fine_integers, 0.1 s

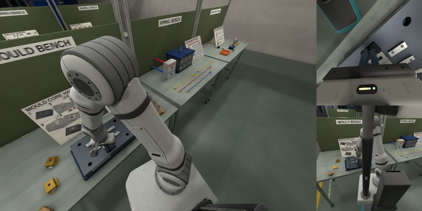R 353 247 83, 1 1 -100, 33 94 1, 9. Base. Head -29 47. Camera -7 112 714, 60 -33 -73, -48 -88 0
35284,24663,8325,5298,30908,119,853,0,0,0,-5008,8183

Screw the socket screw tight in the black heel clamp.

35325,24549,8322,12863,28580,71,0,1,0,-3,-4997,8200
